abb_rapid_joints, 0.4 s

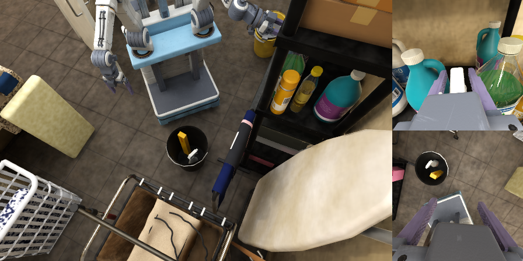R joints 27 5 109 0 66 0, 586 -341 993, 0 0 -100, -45 -89 0, 80. L joints 7 3 100 -77 44 90, 763 409 1221, 58 76 -31, 79 -61 0, 41. Torso joints 600. Camera 1366 -156 2014, -40 7 -91, 33 94 -8
T_ROB_R: MoveAbsJ [27.1,4.9,109.4,0.1,65.8,-0.1], vmax, fine, tool0;
T_ROB_R: g_MoveTo 80.0;
T_ROB_L: MoveAbsJ [6.7,3.0,99.8,-77.4,44.5,90.1], vmax, fine, tool0;
T_ROB_L: g_MoveTo 41.4;
Set_torso [599.5];

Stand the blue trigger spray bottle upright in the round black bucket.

T_ROB_L: MoveAbsJ [6.6,3.1,99.6,-75.5,44.8,88.8], vmax, fine, tool0;
T_ROB_L: g_MoveTo 41.9;
